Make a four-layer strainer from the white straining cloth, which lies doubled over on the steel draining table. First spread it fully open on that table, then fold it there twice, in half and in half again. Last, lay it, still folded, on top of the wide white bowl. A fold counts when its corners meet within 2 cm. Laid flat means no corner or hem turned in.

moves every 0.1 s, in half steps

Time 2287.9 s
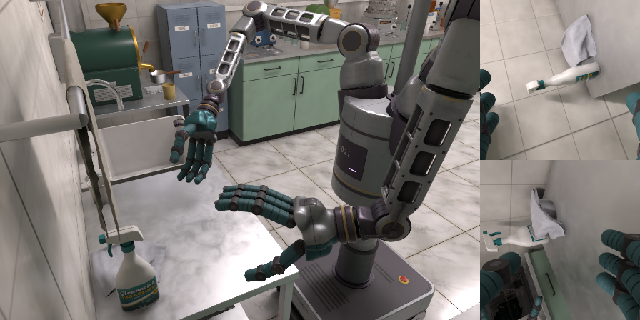C531 R449664515468552421522585548119t500425732i537572735m500572734r463572734e521561667 L503653412406530515527594479202t500617732i537386735m500386735r463386735e609519413

R491466547510504498500 L541476496498496496500
R491466547510504498500 L539474494498494496500
R490468545508504499500 L536478495498494496500
R495478530 L525486498500496497500
hold
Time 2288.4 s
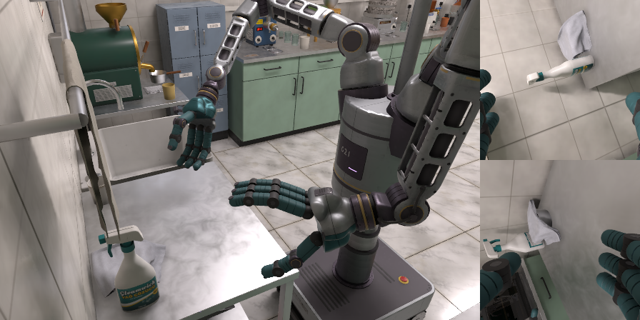C531 R447658526466558426524582552119t500425732i537573735m500572734r463573734e526545669 L511649411406534510531593479202t500617732i537386735m500386735r463386735e615510416

hold
hold
hold
hold
R504494501 L504494501
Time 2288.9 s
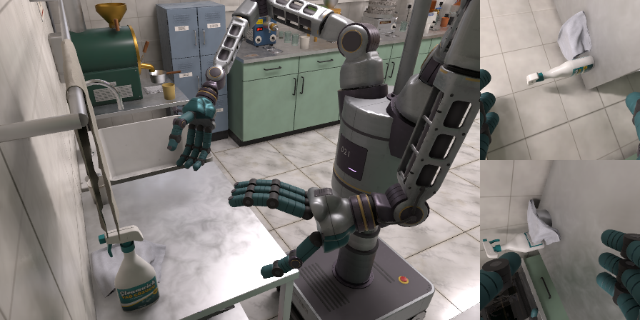C531 R447658526466558426524582552119t500425732i537573735m500572734r463573734e526545669 L511649410406534511531593479202t500617732i537386735m500386735r463386735e615510416

hold
R503496500 L503496500
hold
hold
hold
